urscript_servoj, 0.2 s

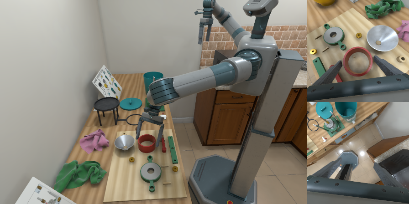R joints 121 55 -79 125 -53 108 -91, 395 -273 515, 0 0 -100, -19 -98 0, 128. L joints 86 55 -124 112 -122 84 -22, 491 472 50, -1 50 -86, 100 1 0, 128. Torso joints 843. Base. Camera 93 1114 771, 41 -76 -51, -88 -47 -1
servoj([2.1091, 0.9666, -1.3705, 2.1869, -0.9264, 1.8868, -1.5950]) # right
rq_move(0) # right
servoj([1.4935, 0.9551, -2.1629, 1.9476, -2.1206, 1.4723, -0.3769]) # left
rq_move(0) # left
set_torso([0.843])
set_base([0.000, 0.000, 0.0000])

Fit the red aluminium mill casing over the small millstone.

servoj([1.4769, 0.9567, -2.1661, 1.9307, -2.1369, 1.4534, -0.3807]) # left
set_base([0.000, 0.000, -0.0003])
